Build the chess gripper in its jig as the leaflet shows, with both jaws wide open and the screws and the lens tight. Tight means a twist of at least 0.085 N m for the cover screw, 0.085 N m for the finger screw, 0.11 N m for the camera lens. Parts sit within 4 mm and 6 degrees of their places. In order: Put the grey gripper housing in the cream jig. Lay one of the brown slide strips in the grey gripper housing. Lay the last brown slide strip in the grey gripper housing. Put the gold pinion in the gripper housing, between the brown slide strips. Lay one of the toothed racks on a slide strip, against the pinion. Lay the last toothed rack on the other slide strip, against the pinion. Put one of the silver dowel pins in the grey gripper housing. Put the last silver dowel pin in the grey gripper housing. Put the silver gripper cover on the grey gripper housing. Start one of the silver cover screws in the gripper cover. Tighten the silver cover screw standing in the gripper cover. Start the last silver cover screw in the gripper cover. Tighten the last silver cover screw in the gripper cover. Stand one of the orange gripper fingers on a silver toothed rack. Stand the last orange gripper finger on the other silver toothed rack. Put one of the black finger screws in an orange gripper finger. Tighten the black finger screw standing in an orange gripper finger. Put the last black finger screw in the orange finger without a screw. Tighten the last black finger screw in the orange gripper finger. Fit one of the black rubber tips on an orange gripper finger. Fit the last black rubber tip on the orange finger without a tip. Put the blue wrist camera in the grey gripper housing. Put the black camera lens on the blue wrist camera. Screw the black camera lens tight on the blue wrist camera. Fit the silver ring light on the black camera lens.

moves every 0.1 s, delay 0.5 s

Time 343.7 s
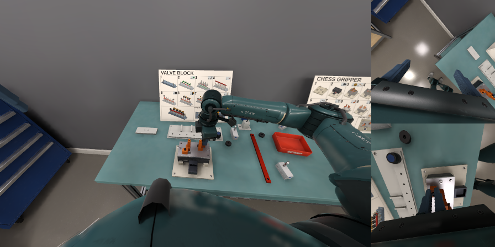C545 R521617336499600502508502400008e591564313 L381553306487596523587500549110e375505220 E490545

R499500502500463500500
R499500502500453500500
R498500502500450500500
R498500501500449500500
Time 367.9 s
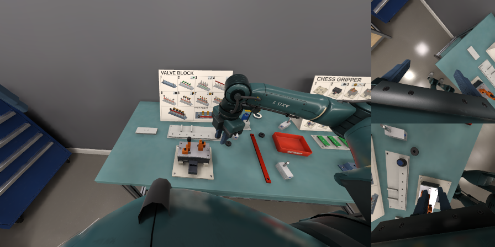C545 R534601328499600501539502408024e604556307 L381553306487596523587500549110e375505220 E490545

B500477500
B500472500
B500469500
B500467500
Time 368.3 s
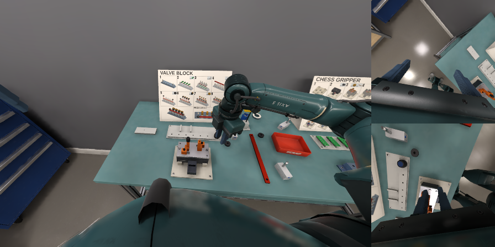C545 R535601329499600501539502408024e604556307 L382553306488596523587500549110e376505220 E490545

B500465500
B500464500
B500463500
B500464500
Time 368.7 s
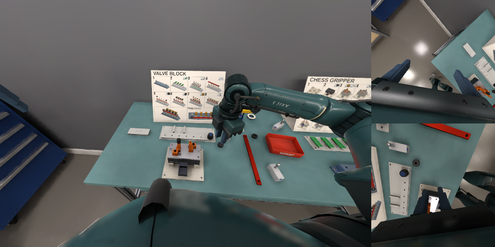C545 R535597326499600501537502407024e605552303 L382549307488596524589500547110e374501222 E490545

B500466500
B500469499
B500471499
B500475500
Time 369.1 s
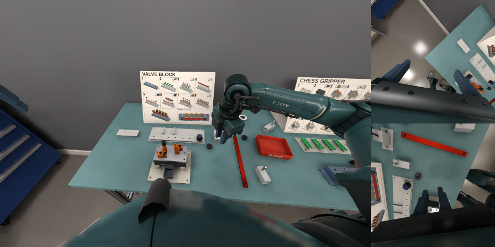C546 R537598325499600501538502408024e605553303 L384550304488596523588500548110e376502218 E490545

B500480500
B500485500
B500490500
hold
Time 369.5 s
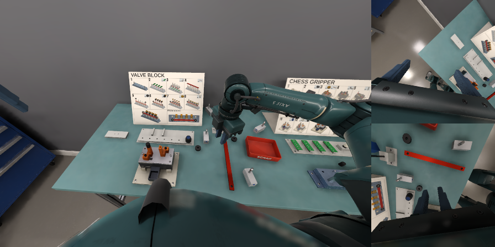C545 R537597327499600501536502407024e605553303 L384549308488596524589500546110e374502222 E490545

hold
hold
hold
hold
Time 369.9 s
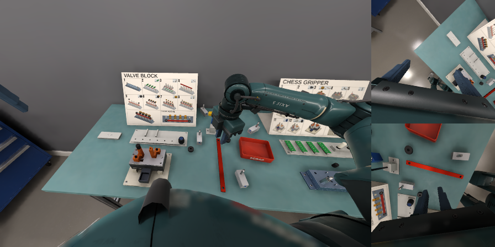C545 R535595328499600501538502408024e605550306 L382547307487596523588500548110e375499221 E490545

R506499500500502500500
R513498499500505500503
R525497497500510500500
R537495497500514500503
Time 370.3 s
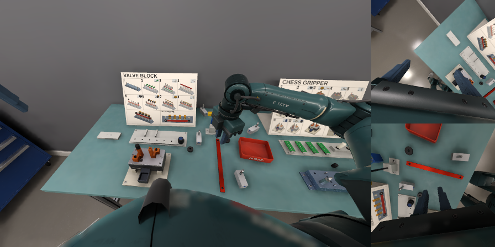C545 R535595328499600501538502407024e605550306 L382547307488596523588500548110e375499221 E490545

R548494497500518500500
R553495497500520500500
R554497497500521500500
R554499497500522500503
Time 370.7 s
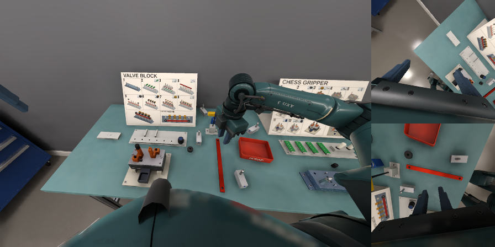C545 R539594328499600501533502406027e607550304 L382547307488596523588500548110e375499221 E490545

R554502497500523500500
R554505498500524500500
R554509499500525500500
R553512499500525500500
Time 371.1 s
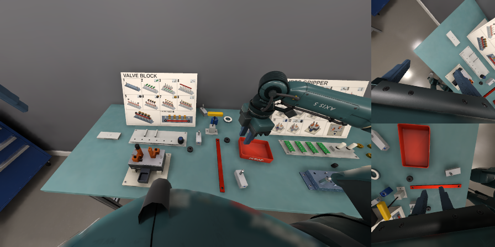C545 R560592326499600502506502400029e620545289 L382547307488596523588500548110e375499221 E490545

R553513497500525499500
R553513496499525499500
R554513497500525500500e502492478
R554513497500525500500e501495483
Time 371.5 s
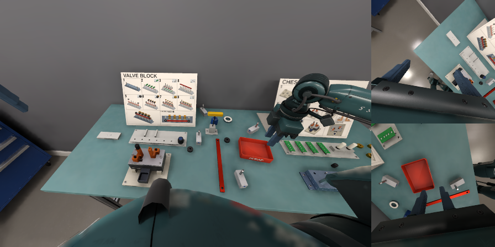C545 R581593325499600502476502403032e630538269 L382547307488596523588500548110e375499221 E490545

R553512497500525500500e501496485
R552513496500524499500
R553515496500523499500
R554516497500522499500
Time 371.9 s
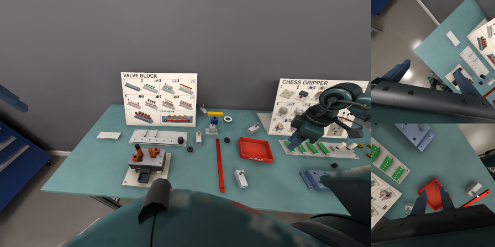C545 R604598323500600502441501419032e632533256 L382547307488596523588500548110e375499221 E490545

R554519497501521500500
R552522497501519500500
R551526497500518499500
R549527498500517499500
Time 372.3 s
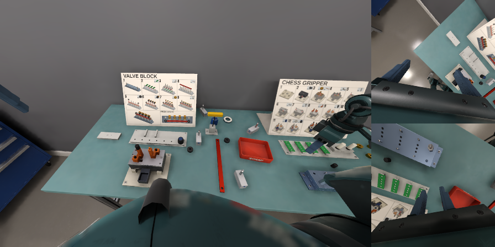C545 R629605321501600501414501450032e633531250 L382547307488596523588500548110e375499221 E490545

R543525498500514500500
R535520498500512500500
R525514498500509499500
R514507499500505499500
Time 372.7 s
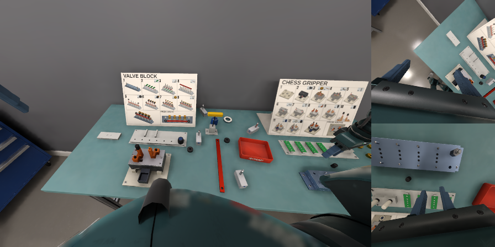C545 R652614319501600501402501479032e633532252 L382547307488596523588500548110e375499221 E490545

R506503500
hold
hold
R500500500
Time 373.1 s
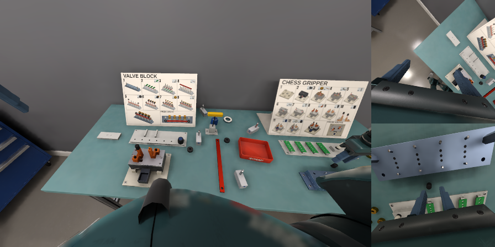C545 R668623318501600501400501498032e632537261 L382547307488596523588500548110e375499221 E490545

hold
hold
hold
R499504500
R498508499500501500500
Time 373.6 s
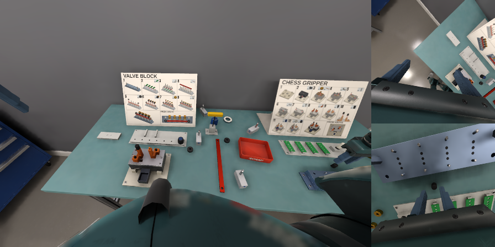C545 R672625318502600501400502502032e631539264 L382547307488596523588500548110e375499221 E490545

R497513499
R498515499
R499515499
R500511500
R500507500
R500504499
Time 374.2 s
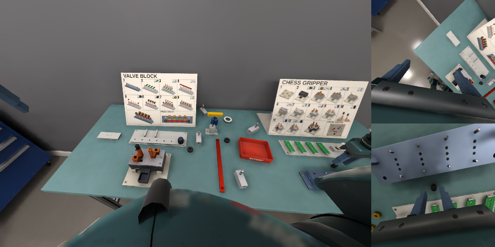C545 R672627317502600501400502503032e631539264 L382547307488596523588500548110e375499221 E490545

R500502500
hold
hold
R500500500500500500468
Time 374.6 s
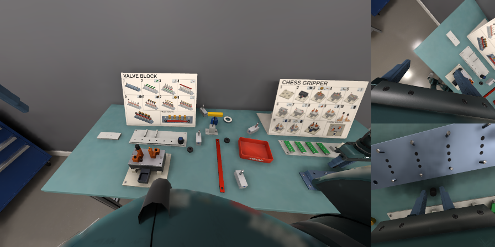C545 R671633317502600501400502503032e630542266 L382547307488596523588500548110e375499221 E490545

hold
hold
hold
hold
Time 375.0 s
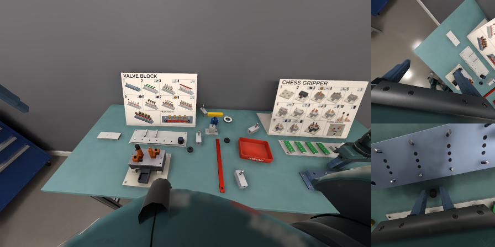C545 R671634317502600501400502503032e630542267 L382547307488596523588500548110e375499221 E490545

hold
hold
hold
R494492500
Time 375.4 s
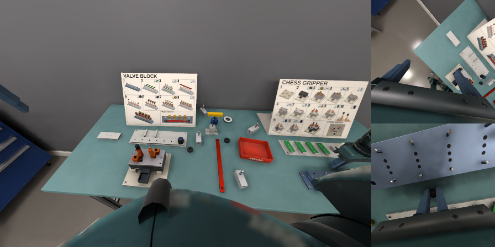C545 R671634317502600501400502503015e630542267 L382547307488596523588500548110e375499221 E490545

R485484501
R471478501
R458476501
R451476502e503485475
R448480503e502492480
R446484504
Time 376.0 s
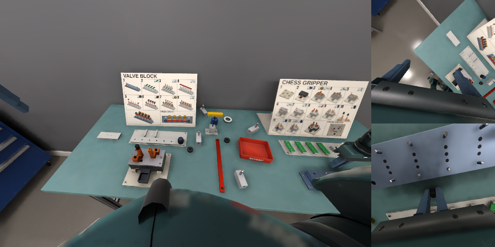C545 R669632317502600501400502503015e631541266 L382547307488596523588500548110e375499221 E490545

R446487504
R445489502
R445490501
R445491501
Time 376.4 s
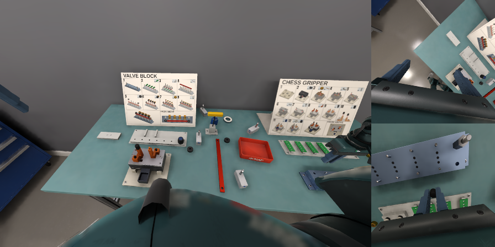C545 R651622318502600501400502503015e633533256 L382547307488596523588500548110e375499221 E490545

R446493502
R448496502
R450499502
R451502502
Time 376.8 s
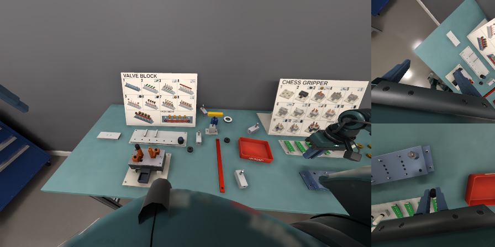C545 R628616319502600501400502503015e633532252 L382547307487596523588500548110e375499221 E490545

R452505502
R458506501
R466506501
R476504501
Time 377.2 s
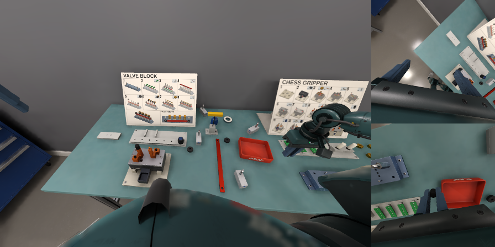C545 R607613320502600501400502503015e633533256 L382547307488596523588500548110e375499221 E490545

R485502500
R494501500
hold
hold
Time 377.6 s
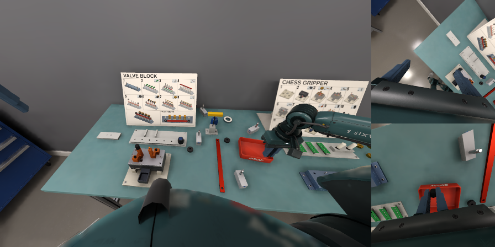C545 R586615320502600501400502503015e631539265 L382547307488596523588500548110e375499221 E490545

R500500500
B500500501
B500500510
B500500527
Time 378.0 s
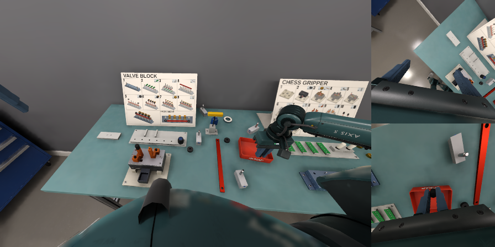C545 R580616320502600501400502503015e630541270 L382547307488596523588500548110e375499221 E490545

B500499545
B500499556
B500498559
B500498553
B500499541
B501500523
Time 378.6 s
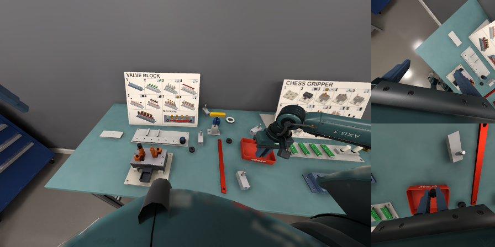C545 R579616322501600501400501502015e629541272 L381547305487596523587500549110e375499219 E490545

hold
hold
hold
hold
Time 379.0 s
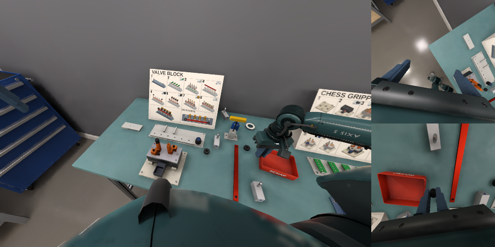C545 R578618320502600500400502502015e628544271 L380549304487596523587500549110e375502218 E490545

hold
hold
hold
R496497500500497500500
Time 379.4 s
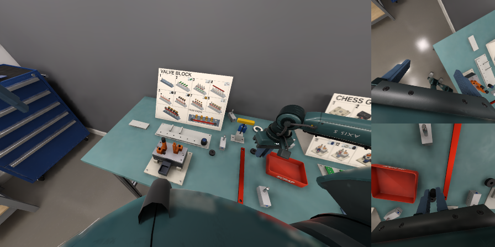C545 R581617317502600501400502503015e630542266 L383548304488596523588500548110e376500218 E490545

R491494501500494500500
R481489501500489500500
R473484501500483500500
R465479501500477500500
R460476501500473500500
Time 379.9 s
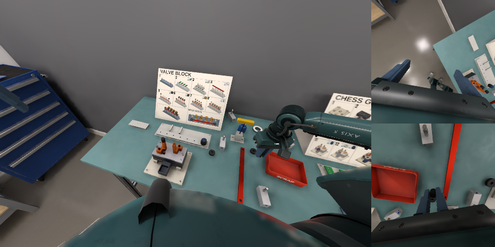C545 R580617317502600501400502503015e630542267 L382548304488596523588500548110e376500218 E490545

R455476501500470500500
R452479501500467500500
R451484502499465500500
R450487503499463500500e466506543
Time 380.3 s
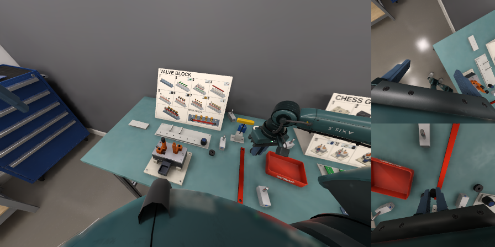C545 R573613317502600501401502487015e628544271 L382548304488596523588500548110e375500218 E490545

R450488503500462501500
R449488502500462501500
R448489502500462500500
R449490504500463500500
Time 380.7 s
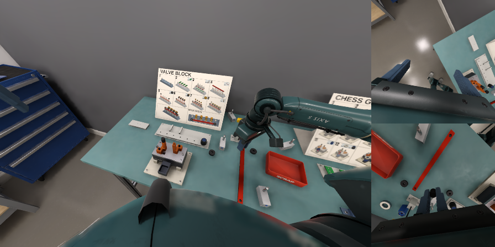C545 R555603318501600502416502445015e620549285 L382548304487596523588500548110e376500218 E490545

R451492503500465501500
R452494502500467501500
R454497501501469501500
R456500501501472500500
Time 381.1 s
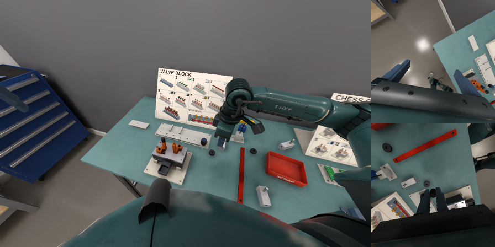C545 R536598320500600502453501412015e604552303 L382548304487596523588500548110e376500218 E490545

R460502501500476500500
R465503502500480501500
R475505502500485501500
R485506502500491501500
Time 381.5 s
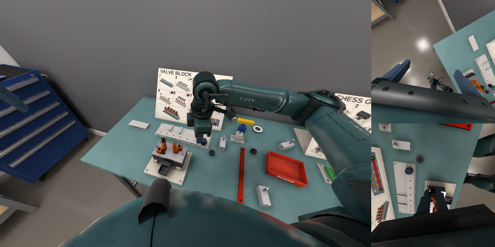C545 R511593322499600501511501401015e583551315 L382548304487596523588500548110e376500218 E490545

R494506501
R499506500500499500500
hold
hold
